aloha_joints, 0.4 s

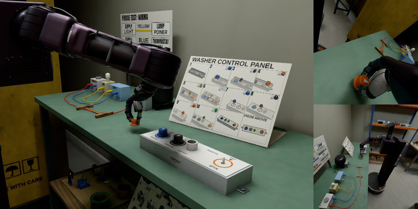R joints 66 48 -88 108 95 -55 -48, 399 -75 50, 1 -4 -100, -17 98 -5, 19, tips 13 24 104, 20 55 105, 4 56 105, -8 34 48, -18 34 43. Torso joints 709. Base. Camera -157 -904 380, 60 75 -26, 78 -62 0
[1.148, 0.831, -1.530, 1.878, 1.655, -0.956, -0.846, 0.24, 0.013, 0.024, 0.104, 0.020, 0.055, 0.105, 0.004, 0.056, 0.105, -0.008, 0.034, 0.048, -0.018, 0.034, 0.043, 0.709, 0.000, 0.000, 0.000]

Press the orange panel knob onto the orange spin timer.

[1.157, 1.041, -1.415, 1.706, 1.923, -1.166, -1.243, 0.06, 0.015, 0.044, 0.096, 0.019, 0.045, 0.102, 0.004, 0.046, 0.101, -0.009, 0.035, 0.047, -0.018, 0.035, 0.043, 0.709, 0.000, 0.000, 0.000]
